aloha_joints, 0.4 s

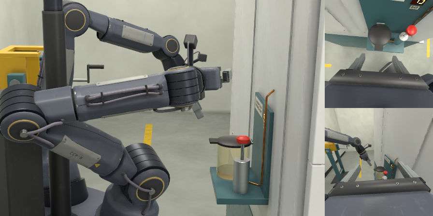R joints 19 -61 -17 129 50 67 94, 223 -246 1300, 87 49 -7, 49 -86 12, 110. L joints -63 28 -47 94 19 48 144, 491 4 1115, 33 -33 -88, -71 -71 0, 80. Torso joints 530. Camera -739 -1077 1542, 68 69 -25, 71 -70 1
[-1.095, 0.497, -0.822, 1.648, 0.326, 0.832, 2.508, 0.73, 0.327, -1.056, -0.290, 2.247, 0.865, 1.170, 1.644, 1.00, 0.530]

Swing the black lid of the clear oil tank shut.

[-1.097, 0.499, -0.822, 1.645, 0.327, 0.834, 2.511, 0.73, 0.327, -1.057, -0.290, 2.247, 0.865, 1.170, 1.644, 1.00, 0.530]
